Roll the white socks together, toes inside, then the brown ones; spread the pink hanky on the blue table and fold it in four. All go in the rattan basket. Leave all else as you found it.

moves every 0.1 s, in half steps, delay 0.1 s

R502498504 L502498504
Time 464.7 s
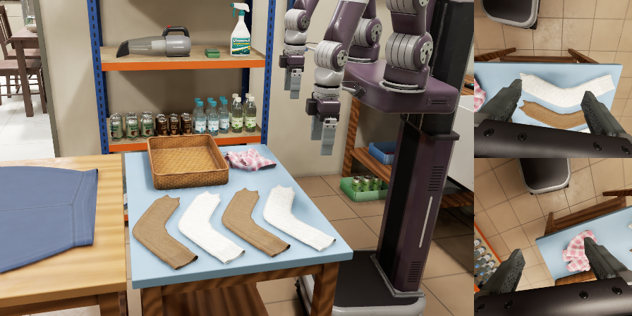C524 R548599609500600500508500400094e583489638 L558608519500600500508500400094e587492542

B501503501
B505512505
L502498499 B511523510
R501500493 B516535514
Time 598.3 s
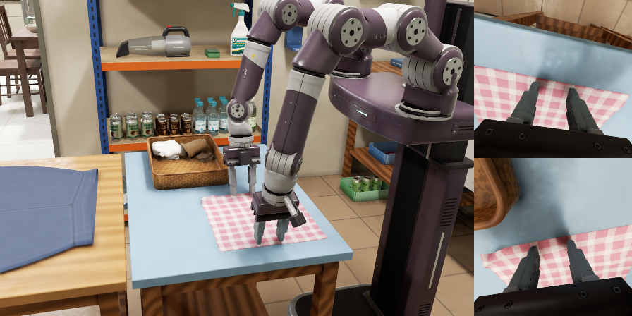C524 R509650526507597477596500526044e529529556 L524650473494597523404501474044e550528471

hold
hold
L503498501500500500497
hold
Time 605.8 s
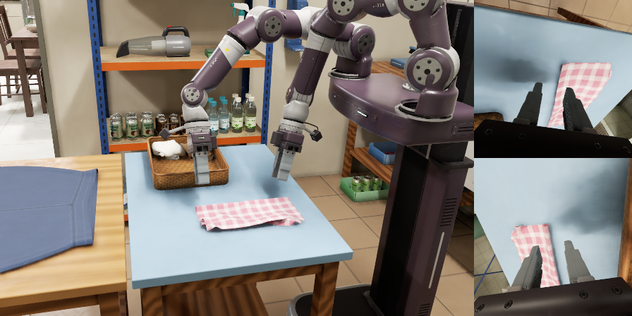C524 R482637514513590458477544587037e521538562 L534637529479592467524472407035e569521534

L507502496519464494500
L512504493533440489500
L513502495542426489500
L512502493544430492500
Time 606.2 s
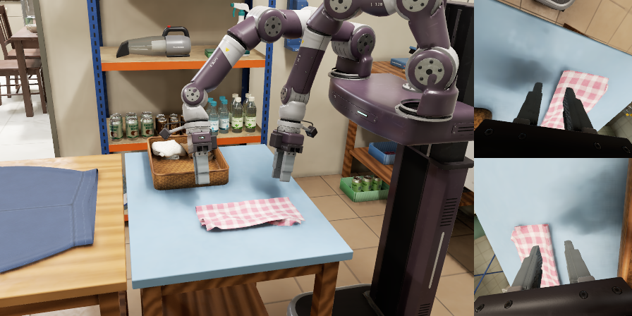C524 R482637514513590458477544587037e521538562 L536638528491597476546483413035e565518530

L509504491537464500500
R503496496498502505500 L506506485525506509497
R501494481488510525500 L504508482510544515500
R499492469479516546496 L502510483501564518500
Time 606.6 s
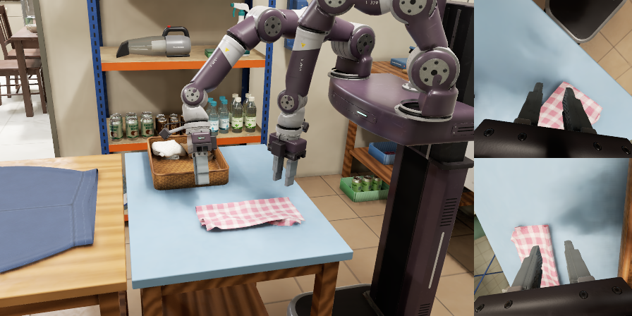C524 R482637514511590458477544587037e521537562 L537639526496600500567503426032e559515521

R499496478489516547500 L502510487495558516500
R501500493506512536500 L505508488490534515500
R500502496514508526500 L502506487489518513500
R499502494518506524500 L502506487488512511500
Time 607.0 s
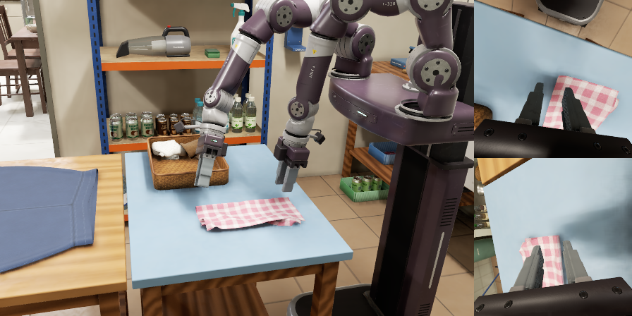C524 R481637509482586452473542586033e528531559 L537642523485599501535507407032e569519517

R498502492518506524500e517500481 L502508487487512509500e531518499
R499502494517506523500e514498483 L500506488488512511500e509508504
R502504495515504515500e517504477 Le497500504
R505506497514502504500 L503500501497504504500
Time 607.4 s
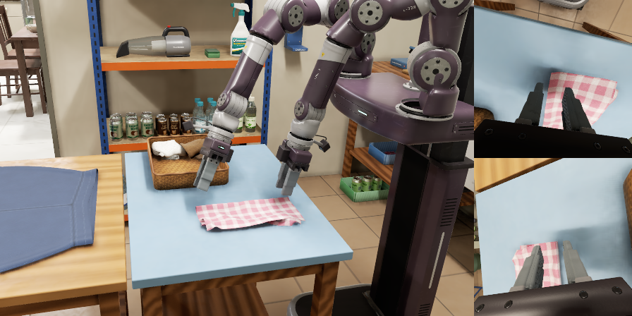C524 R481637508466586463471527592033e533530554 L537643521477597495526501403032e577524516

R499500494512502500500 L503498501
R497500495512502500500
R504504498512502500500e491494475 Le499500498
R505506502512504500500
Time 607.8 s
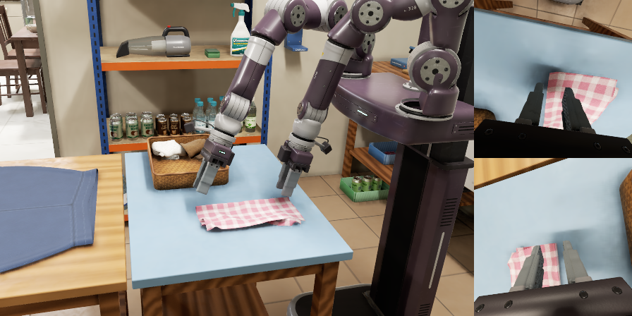C524 R481639507464589472471518594033e533530549 L537643521475597494524500403032e578524516

R505504502513504499500
R507506501512502498500 L503500501
R505504497511500496500
R504504498512502498500
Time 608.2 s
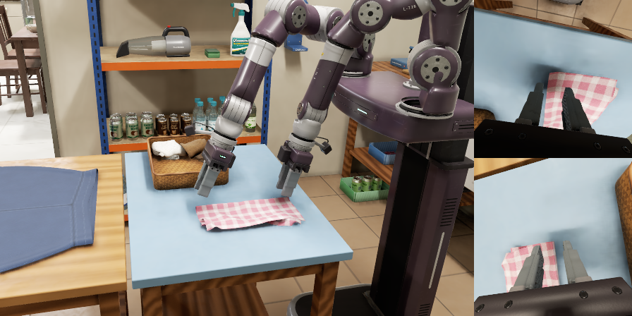C524 R482640507464591481474509596033e533530545 L537643520475597494524500403032e578524516

R504504498512502498500
R504504498511502499500
R507512496512502489500
R511522492512502475500
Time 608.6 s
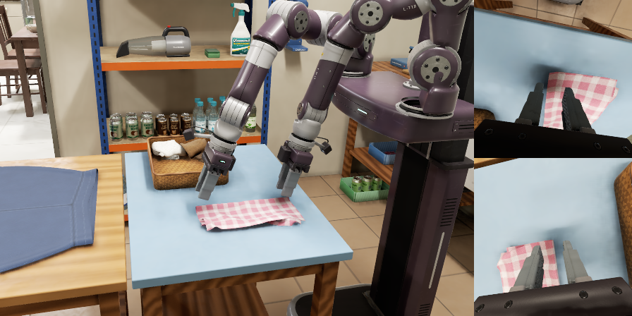C524 R482642506466593489475502597033e534533543 L537643520475597494524500403032e578524516

R514534488508500473500 L501502502
R509536488 L502504499
R504528495500500496500 L504514498
R502514499 L505526497
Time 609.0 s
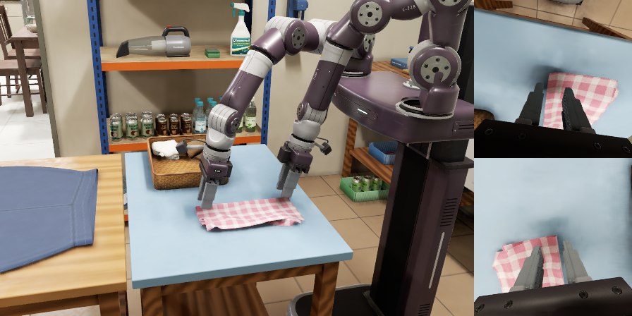C524 R484648504480598496475499597033e533543542 L537644520475597494524500403032e577524516

L504528498
L501518497
L502508499
R503498501
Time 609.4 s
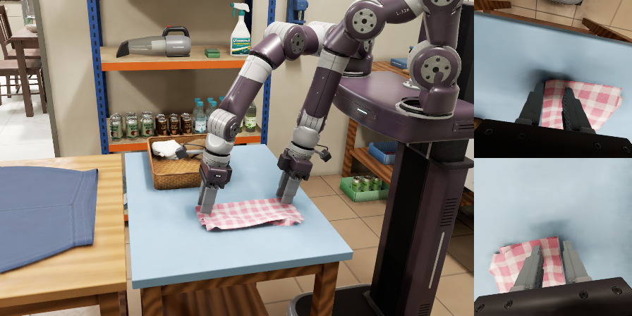C524 R484650504480598495475500597033e532545542 L537649520476597494524500403032e575528516

hold
hold
hold
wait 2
R502498504
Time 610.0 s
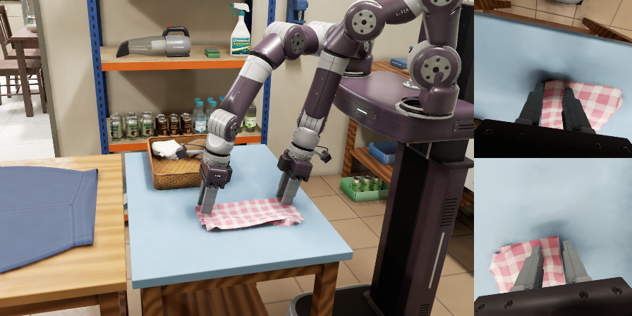C524 R484650504480598495475500597033e533545542 L537649520475597494524500403032e575528516

hold
hold
hold
R501500502 L502500499
R501502502 L503502501
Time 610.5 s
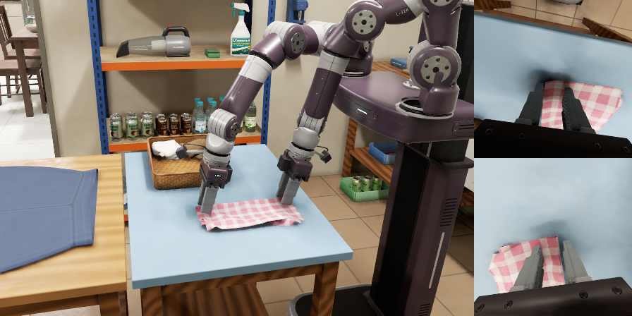C524 R484650504480598495475500597033e532545542 L537649519475597494524500403032e575528516

R501504502 L501504502
R503506501 L501506502
R503506501
R501506502500500500491 L503506501500498500492
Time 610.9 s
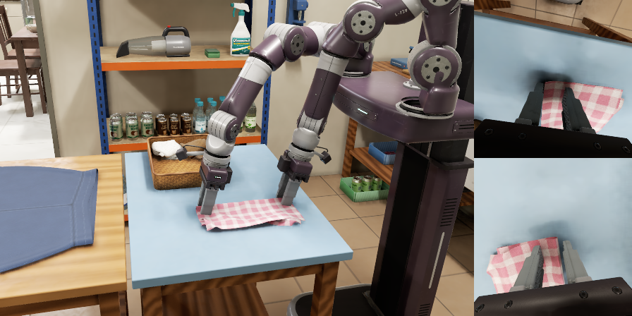C524 R484651504480598495475500597033e532546542 L537650519475597494524500403032e574529517

R502508499 L502504499
R503508496500500500483 L503504496501500502490
R504506495 L503504494
R504506495500500500493 L503504494500500500493
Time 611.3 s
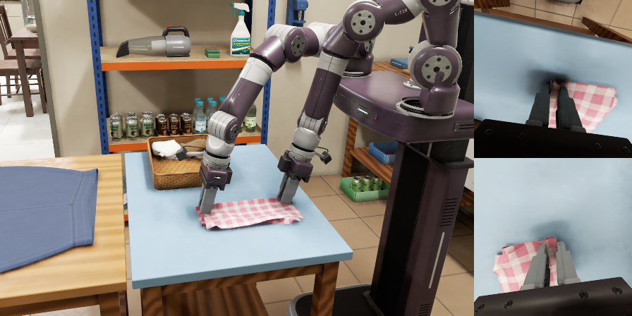C524 R484651503480598495475500597016e532547542 L538650519475597494524500403016e574529517

R503506494 L502504492
R503506494500500500492 L504504491500500500495
R503506494 L506504490500500500495
R503506494 L506504490
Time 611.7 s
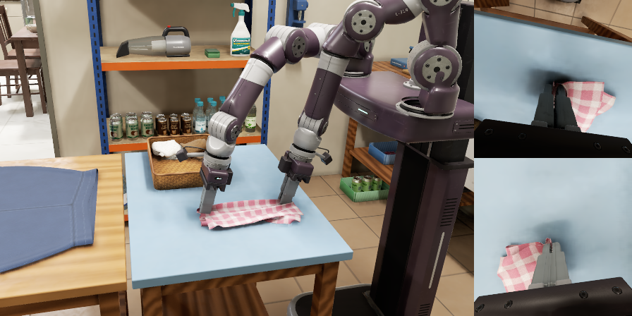C524 R485651502480598495475500597002e533548541 L538650518475596494524500403007e574529516

hold
hold
R502506499
hold
hold
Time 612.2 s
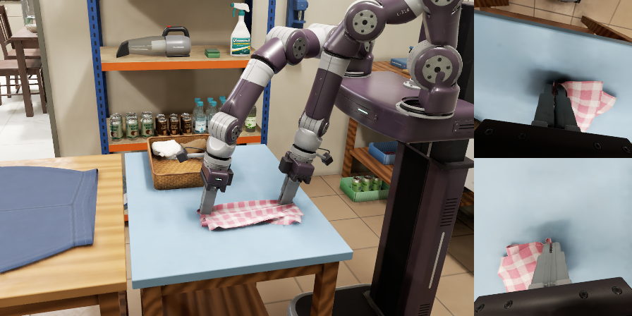C524 R485651501480598495475500597002e533548541 L538650517474596494524500403007e574528515

R503504501 L505504497
R503498501 L504498495
R503478496499500503500 L505480493500500500500
R505452493498498505500 L504458491499498503500
